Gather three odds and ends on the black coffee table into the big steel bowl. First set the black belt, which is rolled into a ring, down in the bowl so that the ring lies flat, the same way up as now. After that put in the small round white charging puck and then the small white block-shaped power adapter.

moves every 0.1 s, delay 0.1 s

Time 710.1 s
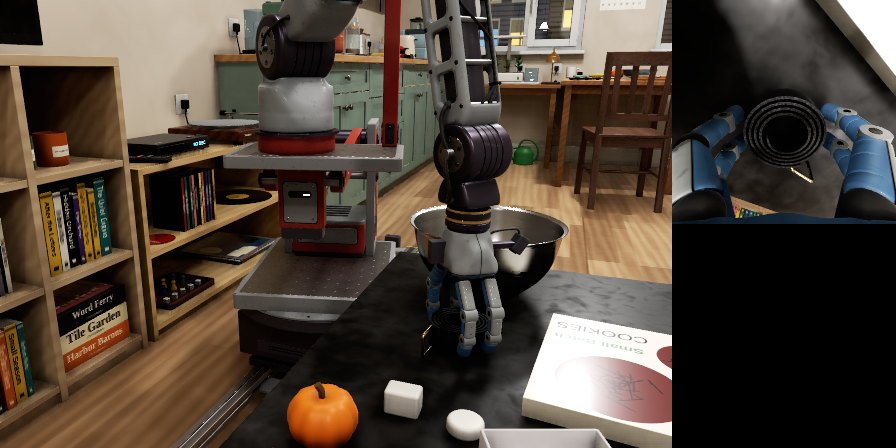C516 R544590428500600499522500402082t519449647i518548646m482548647r482452646e527439456

Rt500504500i500495500m500495500r500505500
Rt500503500i500499500m500499500r500501500
Rt500503500m500501500
Rt500504500
Rt500505500i500490500m500490500r500510500
Rt500520498i500468495m500468495r500531495
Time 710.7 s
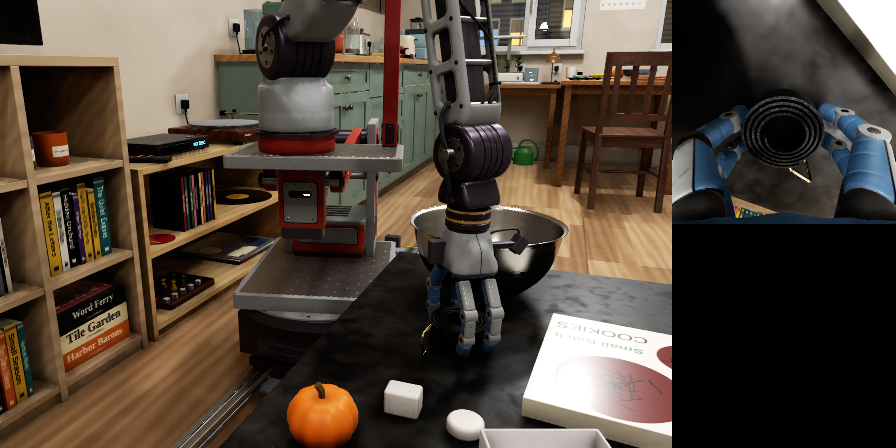C516 R544590428500600500522500402073t519455647i518544647m482545647r482455647e527439456

Rt500534492i500450484m500450485r500549485
Rt500539490i500446480m500446481r500555480
hold
Rt499537490
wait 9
R500499500
R500497499
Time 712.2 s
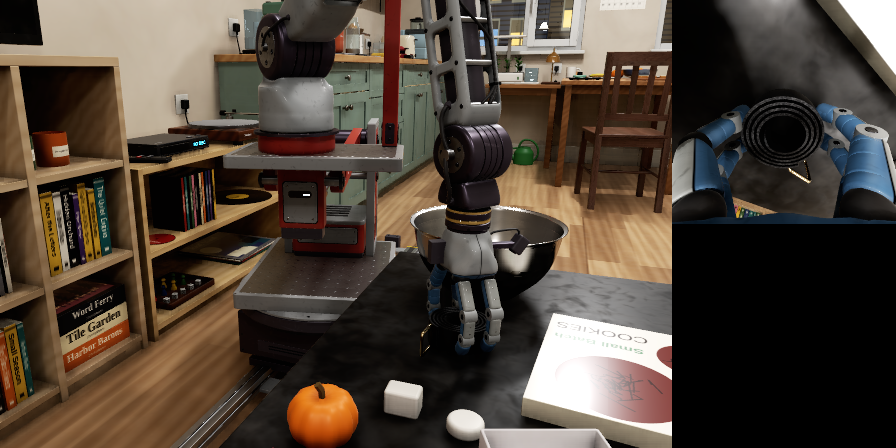C516 R544591428499600500522500402071t519456646i518543646m482544646r482456646e527439456

R500495499
R500494500
R499492500
R499490499
